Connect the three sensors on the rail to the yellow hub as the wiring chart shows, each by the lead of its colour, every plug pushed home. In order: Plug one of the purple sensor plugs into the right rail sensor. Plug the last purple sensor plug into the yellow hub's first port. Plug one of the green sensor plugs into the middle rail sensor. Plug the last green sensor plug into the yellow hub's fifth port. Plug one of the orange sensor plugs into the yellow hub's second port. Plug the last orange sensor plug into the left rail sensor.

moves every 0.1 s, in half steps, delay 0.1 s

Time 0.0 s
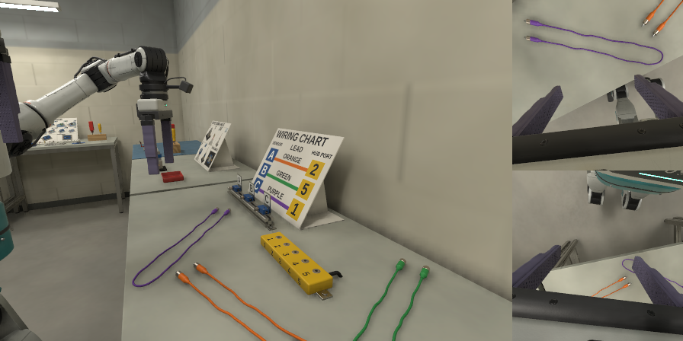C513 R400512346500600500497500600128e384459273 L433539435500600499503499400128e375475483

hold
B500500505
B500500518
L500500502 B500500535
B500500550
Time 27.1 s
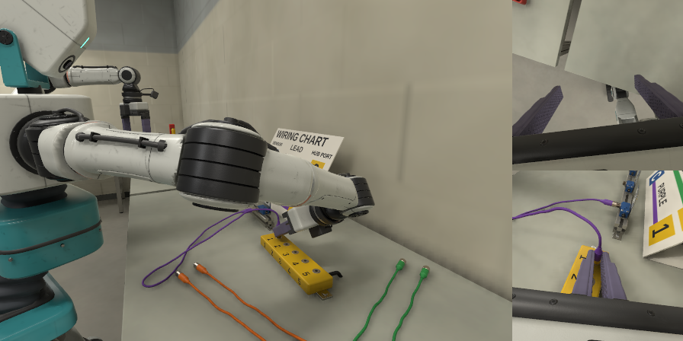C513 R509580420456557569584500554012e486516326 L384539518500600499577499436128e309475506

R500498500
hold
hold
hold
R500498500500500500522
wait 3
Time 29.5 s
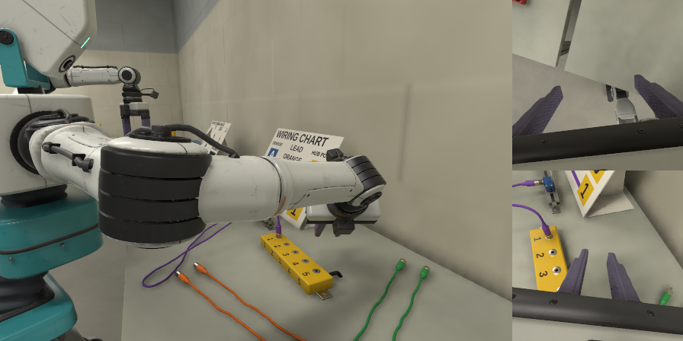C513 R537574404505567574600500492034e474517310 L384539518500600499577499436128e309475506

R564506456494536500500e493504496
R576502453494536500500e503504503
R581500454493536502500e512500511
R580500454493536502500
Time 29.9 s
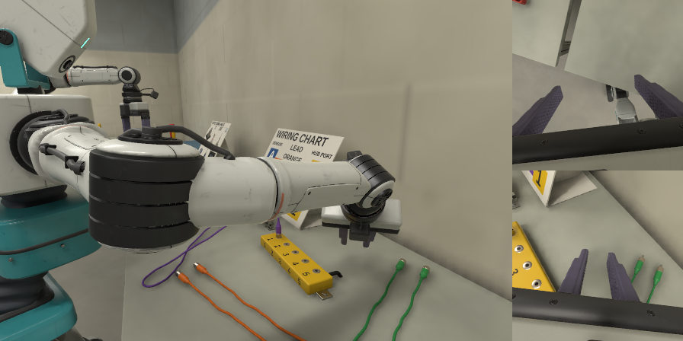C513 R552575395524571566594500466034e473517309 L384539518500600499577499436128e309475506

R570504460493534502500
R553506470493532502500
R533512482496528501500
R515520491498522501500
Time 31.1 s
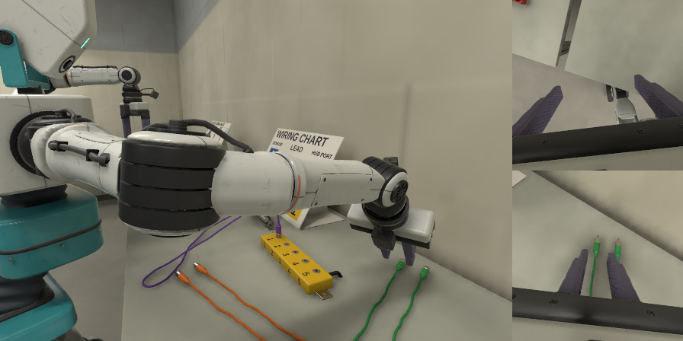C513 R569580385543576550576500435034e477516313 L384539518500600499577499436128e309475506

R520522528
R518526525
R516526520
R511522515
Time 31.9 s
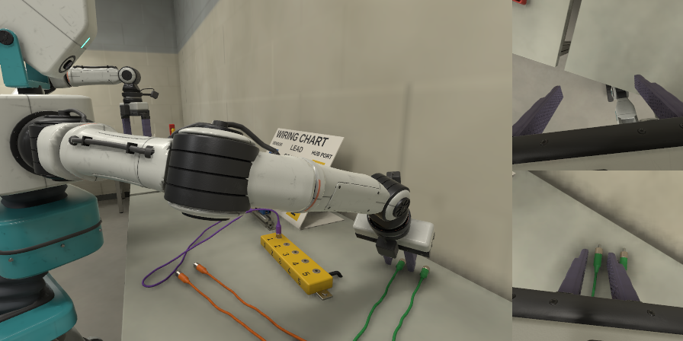C513 R575589393542576550576500435034e484517322 L384539518500600499577499436128e309475506

R500500500500500500466
hold
hold
hold
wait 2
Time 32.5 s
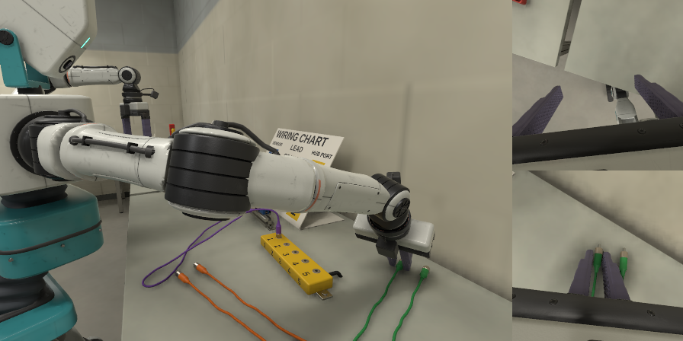C513 R575589393542576550576500435013e484517322 L384539518500600499577499436128e309475506

hold
hold
hold
hold
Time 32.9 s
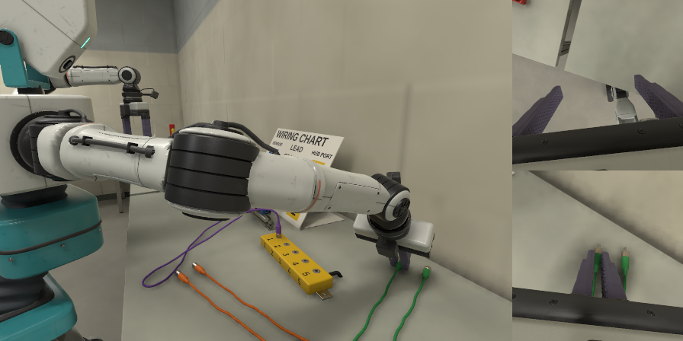C513 R575589393542576550576500435012e484517322 L384539518500600499577499436128e309475506

hold
hold
hold
hold
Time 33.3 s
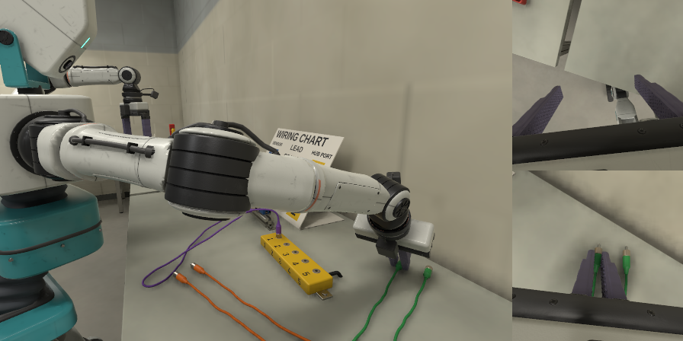C513 R575589393542576550576500435012e484517322 L384539518500600499577499436128e309475506

hold
hold
hold
hold
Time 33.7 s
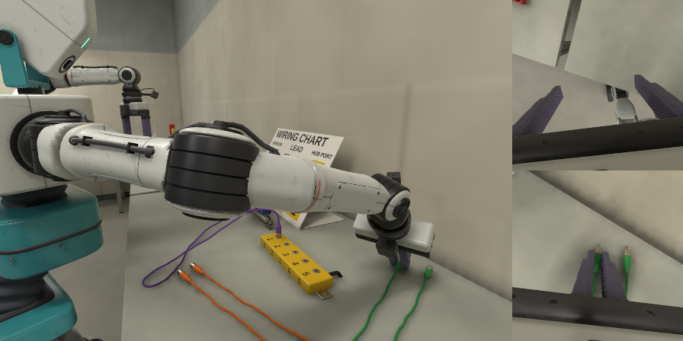C513 R575589393542576550576500435012e484517322 L384539518500600499577499436128e309475506

hold
hold
hold
hold
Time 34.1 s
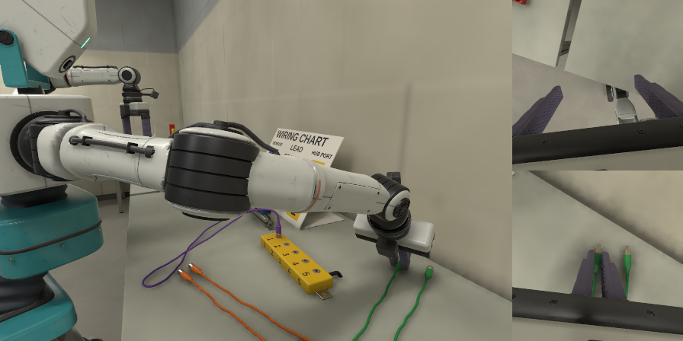C513 R575589393542576550576500435012e484517322 L384539518500600499577499436128e309475506

hold
hold
hold
hold
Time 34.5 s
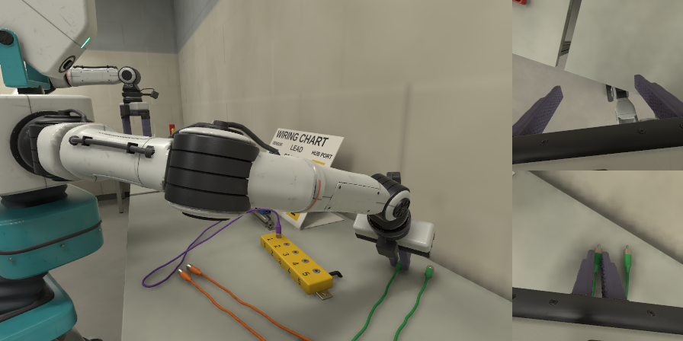C513 R575589393542576550576500435012e484517322 L384539518500600499577499436128e309475506

hold
hold
hold
hold
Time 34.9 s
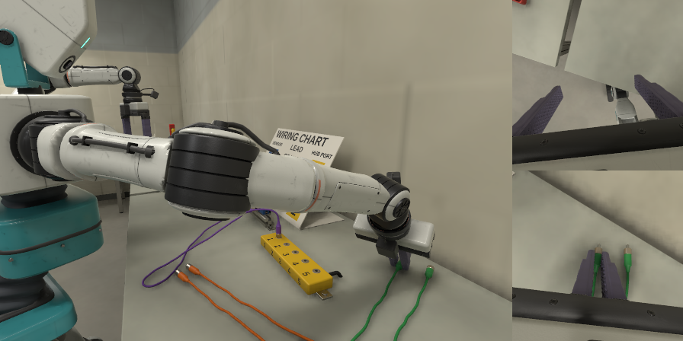C513 R575589393542576550576500435012e484517322 L384539518500600499577499436128e309475506

hold
hold
hold
hold
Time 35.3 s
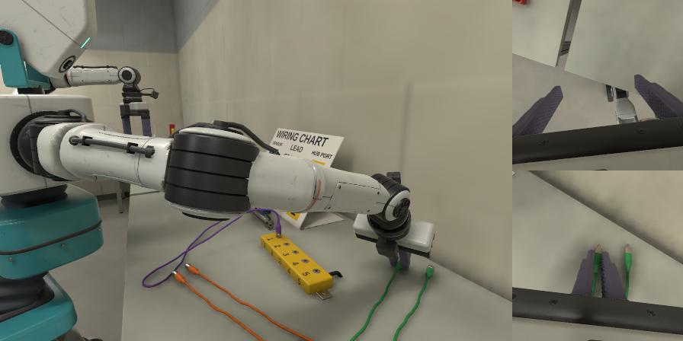C513 R575589393542576550576500435012e484517322 L384539518500600499577499436128e309475506

hold
hold
hold
hold
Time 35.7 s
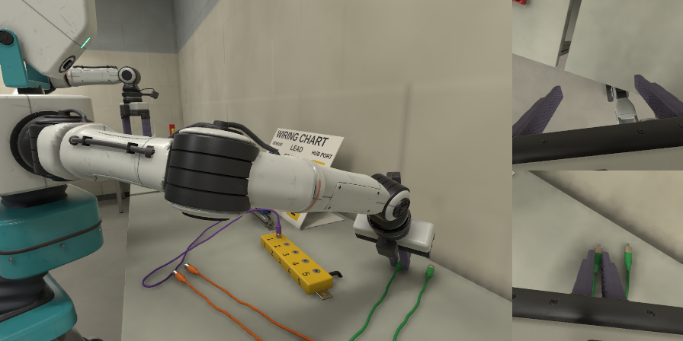C513 R575589393542576550576500435012e484517322 L384539518500600499577499436128e309475506

hold
hold
hold
hold
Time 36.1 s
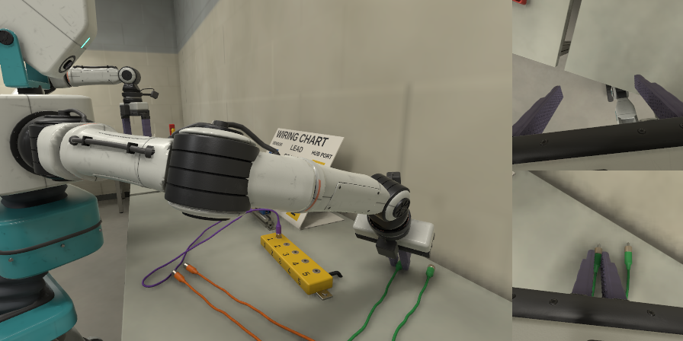C513 R575589393542576550576500435012e484517322 L384539518500600499577499436128e309475506

hold
hold
hold
hold
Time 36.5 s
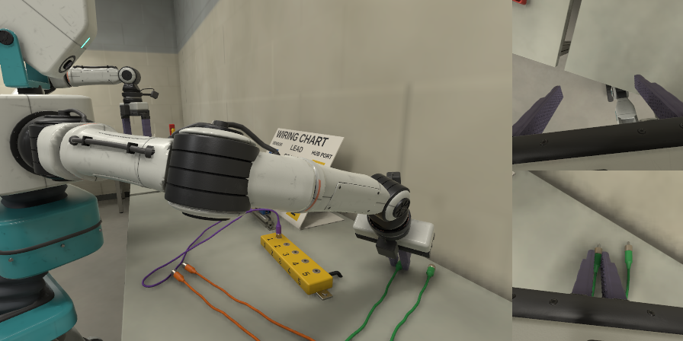C513 R575589393542576550576500435012e484517322 L384539518500600499577499436128e309475506

hold
hold
hold
hold
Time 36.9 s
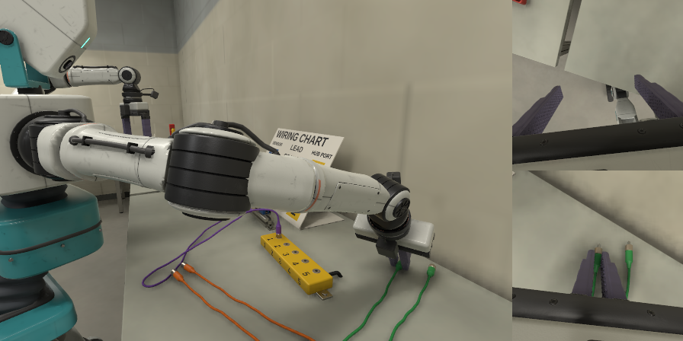C513 R575589393542576550576500435012e484517322 L384539518500600499577499436128e309475506

hold
hold
hold
hold
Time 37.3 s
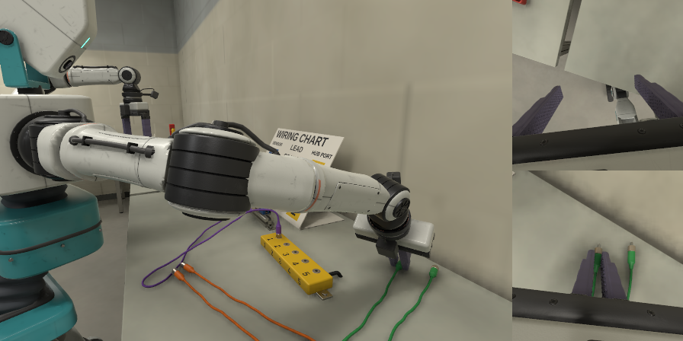C513 R575589393542576550576500435012e484517322 L384539518500600499577499436128e309475506

hold
hold
hold
hold
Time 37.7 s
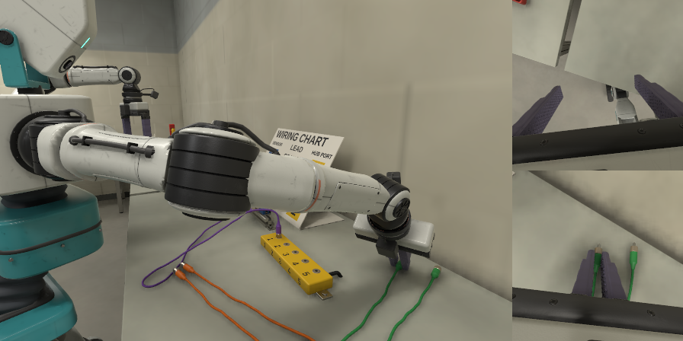C513 R575589393542576550576500435012e484517322 L384539518500600499577499436128e309475506

hold
hold
hold
hold
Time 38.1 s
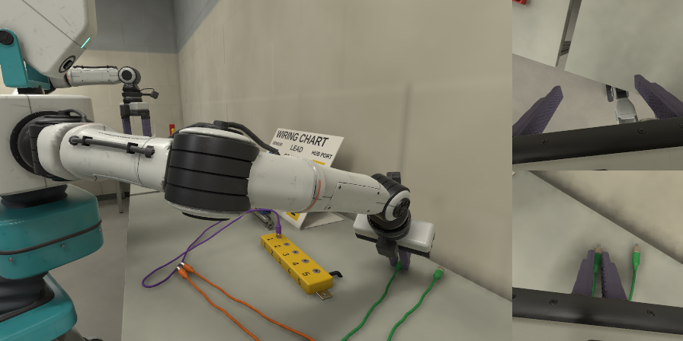C513 R575589393542576550576500435012e484517322 L384539518500600499577499436128e309475506

hold
hold
hold
hold
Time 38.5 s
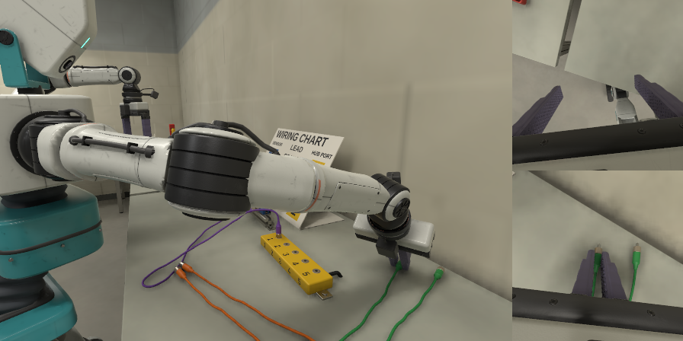C513 R575589393542576550576500435012e484517322 L384539518500600499577499436128e309475506

hold
hold
hold
hold
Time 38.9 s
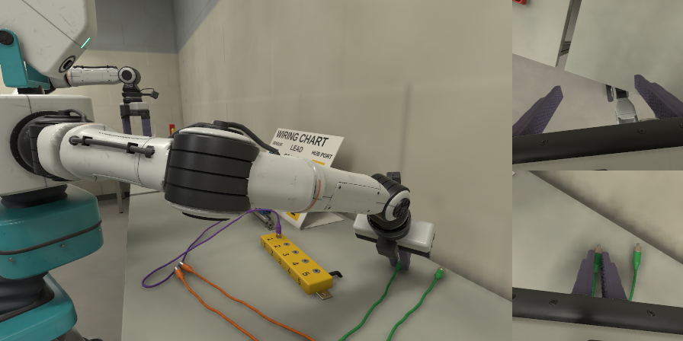C513 R575589393542576550576500435012e484517322 L384539518500600499577499436128e309475506

R493474496
R479450493500500502500
R451448484495500513500
R424458475488502524500
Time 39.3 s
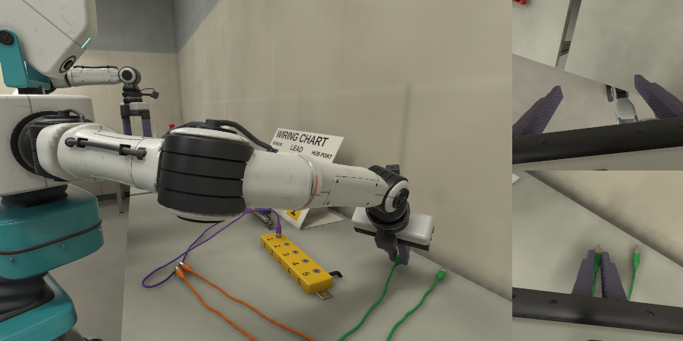C513 R573583392542576549576500435012e482516319 L384539518500600499577499436128e309475506

R407466469487504528500
R397472466487506528500
R393476467487506526500e466508465 Le500498500
R391478473488506524500
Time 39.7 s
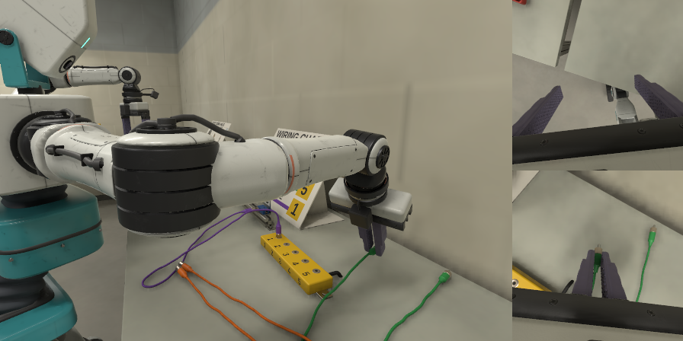C513 R557576387531585542574506433012e475515311 L384539518500600499577499436128e309475506

R390478479488504522500
R389478481488504522500
R390478487491506520500
R388478493491506520500
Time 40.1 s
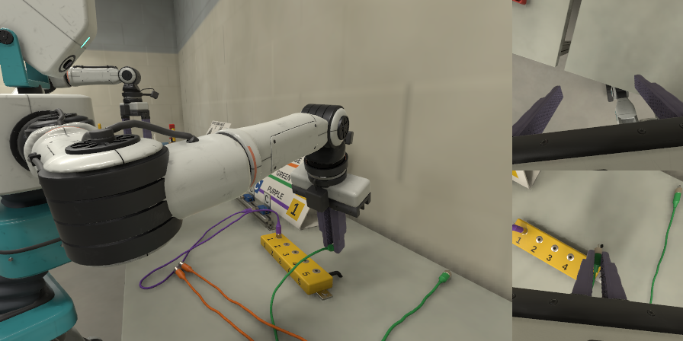C513 R531570380518593532568512428012e467517304 L384539518500600499577499436128e309474506

R391474506489506520500e490504491
R396472521489506518500e507502504
R404470538492508515500e521498516
R409470551492508515500e540496531
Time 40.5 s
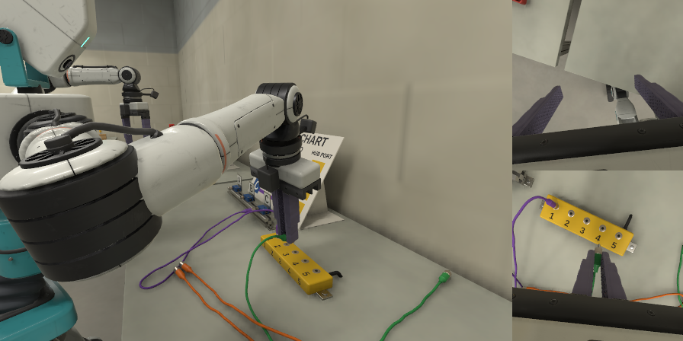C513 R510565380509596526563514424012e464517302 L384539518500600499577499436128e309474506

R421470567493506513500
R433472580496506509500
R443476589498508508500
R451478591499508504500
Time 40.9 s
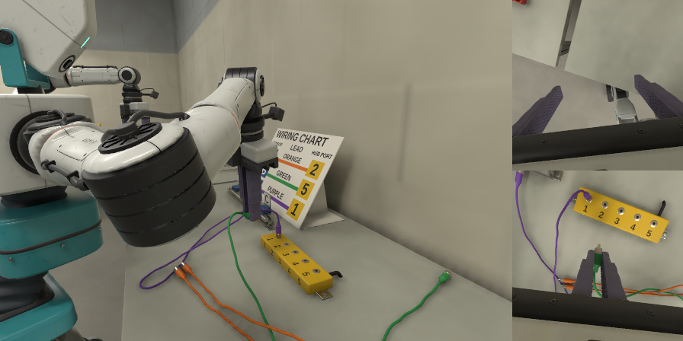C513 R491558395503598520557515419012e475515312 L384539518500600499577499436128e309474506

R460482595500506502500
R466486597500506500500
R469490598502508499500
R471492600505508495500e534478601
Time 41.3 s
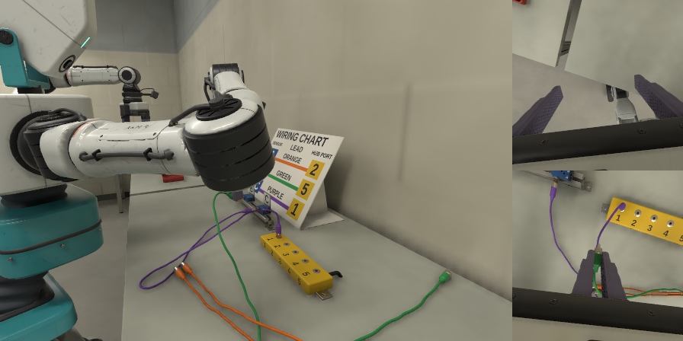C513 R481554415502598518552514416012e489510332 L384539518500600499577499436128e309474506

R476494603506508493500e526476601
R482498607506508491500e518476601
R484506605509508490500e510486601
R484514605512508486500e502490599
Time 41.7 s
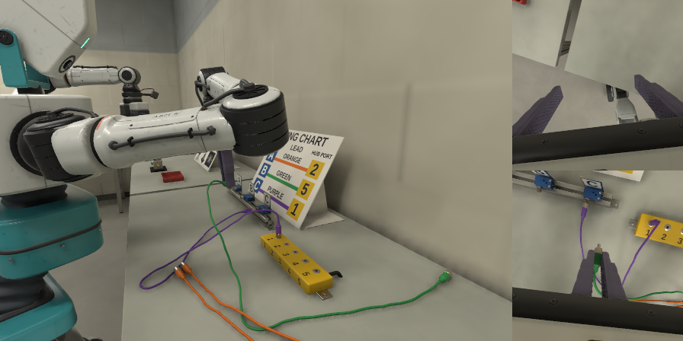C513 R476553437508598520547514413012e495505356 L384539518500600499577499436128e309475506

R487524602512510484500e498498592
R489532600515510481500
R492542599518510478500
R493548595520510476500
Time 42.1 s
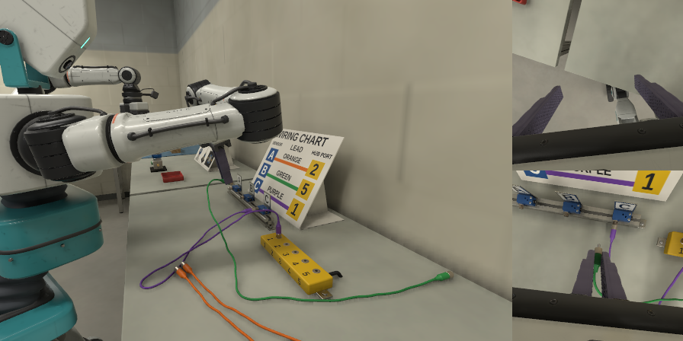C513 R473558460521594527543516411012e495504377 L384539518500600499577499436128e309475506

R495550587521510474500
R499550578523510473500
R501548562523510473500
R503548546520510476500
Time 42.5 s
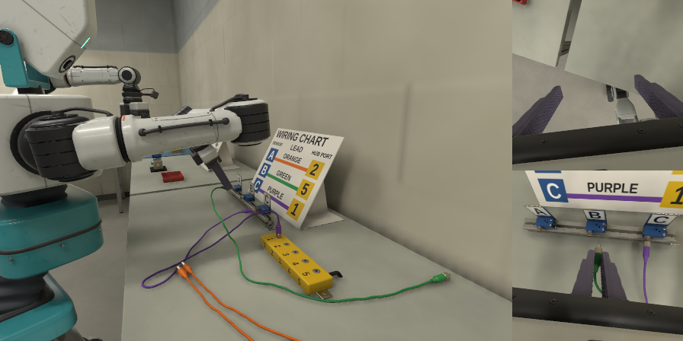C513 R472568479540583538539522410012e490509395 L384539518500600499577499436128e309475506

R505550528512506484500
R505548514e492520515
R503530503e497510505
hold
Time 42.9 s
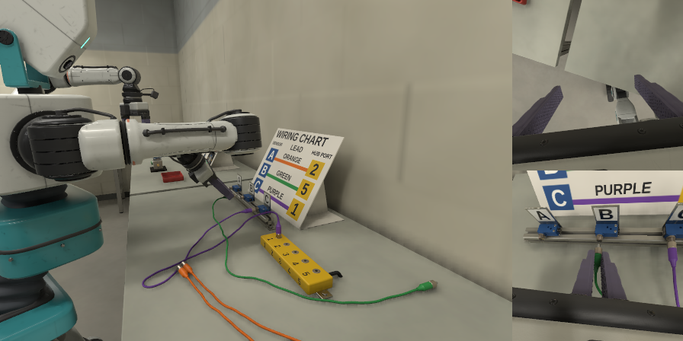C513 R472579487552574543537526411012e487515403 L384539518500600499577499436128e309474506

hold
hold
hold
hold
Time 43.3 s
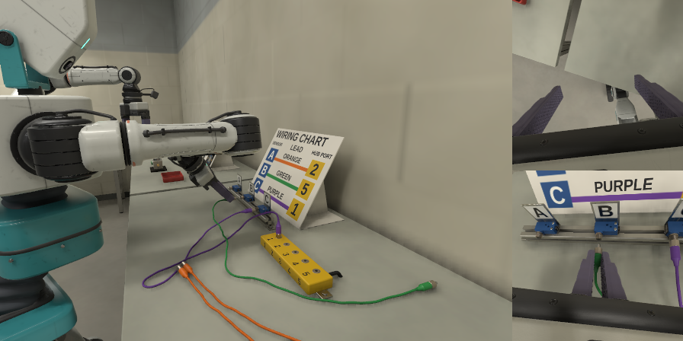C513 R472580487551574543538526411012e487516403 L384539518500600499577499436128e309475506

hold
hold
R501500502
R503500503
R505502503
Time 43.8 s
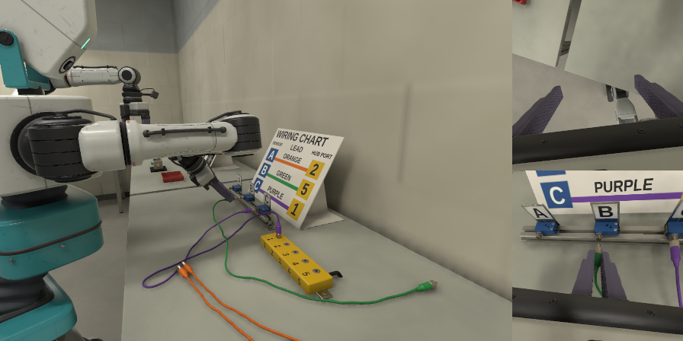C513 R472580487551574543538526411012e487516403 L384539518500600499577499436128e309475506

R507502504
R507502504
R507502504
R509502504
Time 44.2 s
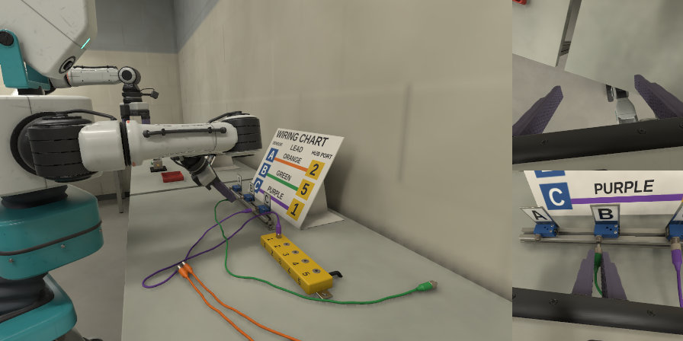C513 R474580487551574543537526411012e487516403 L384539518500600499577499436128e309475506

R509500504
R510500502
R512500503
R515500506
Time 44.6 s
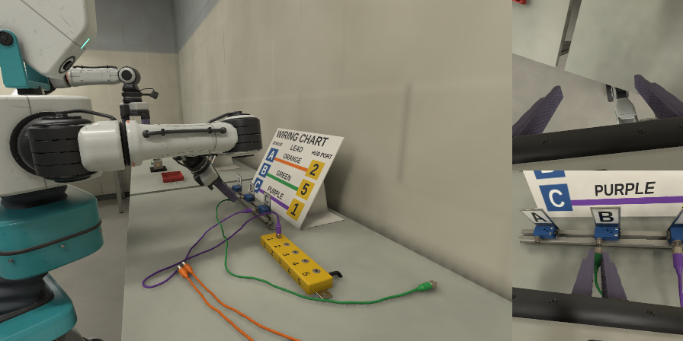C513 R475580488551575543538526411012e487516402 L384539518500600499577499436128e309475506

R519500507
R521500507
R523500508503502497500
R523500508
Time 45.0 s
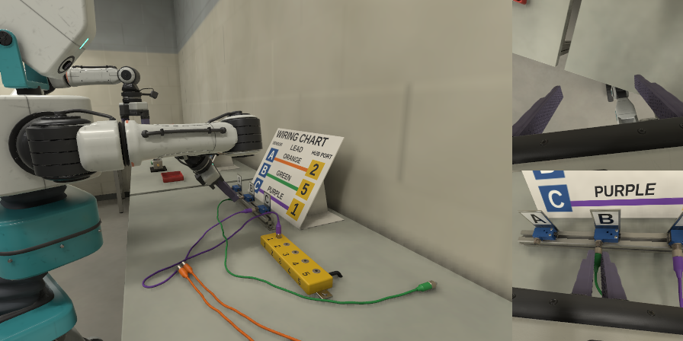C513 R476580489550575543538526411012e487516402 L383539517500600499577499436128e309475506

R519500507
R521500507
R523500508
R502502500500500500500
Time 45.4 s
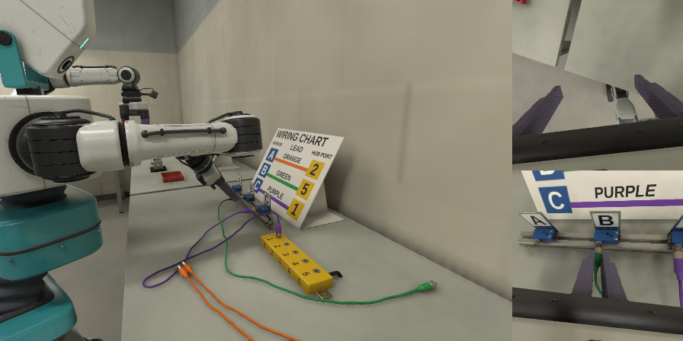C513 R477580489550575543538526411012e487516402 L383539517500600499577499436128e309475506

R502502500500502498500
hold
hold
hold
